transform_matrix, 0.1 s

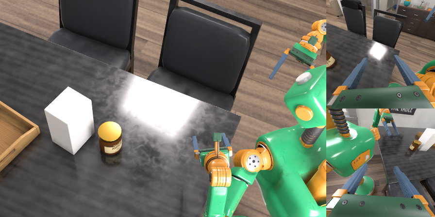R 278 -50 243, -43 73 -53, 85 52 4, 80. L 178 271 203, 79 -32 -53, -28 -95 15, 80. Camera -397 743 1349, 52 -27 -81, -36 -93 7
right matrix: -0.304 0.852 -0.425 0.278 0.439 0.522 0.731 -0.050 0.845 0.036 -0.533 0.243; gripper: 0.080
left matrix: 0.548 -0.279 0.788 0.178 -0.028 -0.948 -0.317 0.271 0.836 0.151 -0.527 0.203; gripper: 0.080

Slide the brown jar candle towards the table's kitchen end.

right matrix: -0.305 0.852 -0.425 0.278 0.439 0.522 0.732 -0.050 0.845 0.037 -0.533 0.243
left matrix: 0.577 -0.220 0.787 0.192 0.000 -0.963 -0.269 0.290 0.817 0.155 -0.556 0.200
